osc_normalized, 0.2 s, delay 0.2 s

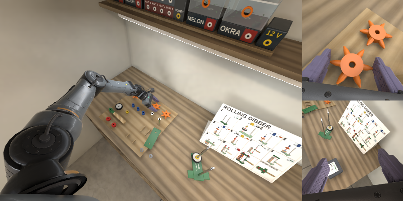R 542 -399 553, 30 66 -69, 94 -10 32, 94. L 532 519 39, 52 -48 -70, -68 -73 0, 81. Base. Camera 199 63 838, 32 52 -79, 85 -53 0

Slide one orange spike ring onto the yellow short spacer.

[0.000, 0.000, 0.000, 0.000, 0.000, 0.000, -1.00, 0.007, -0.226, 0.158, 0.004, -0.004, 0.019, -0.45, 0.000, 0.000, 0.000]
